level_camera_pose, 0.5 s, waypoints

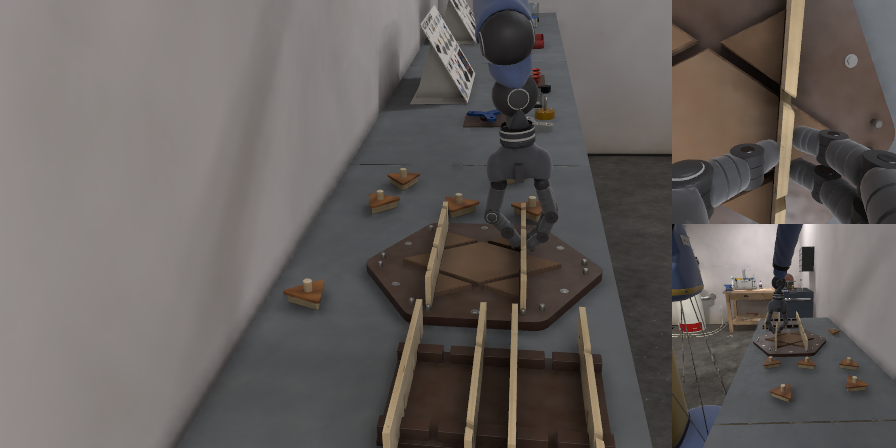R 296 597 1247, 7 100 -2, 98 -7 -21, 6, tips 0 -14 176, 15 15 177, -15 14 178. Camera 669, -3 40 92, 100 7 0
R574649562507600498598493479006t500500500i500500500m500500500

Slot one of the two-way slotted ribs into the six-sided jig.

R574650562507600498598493479020t500492500i500506500m500506500
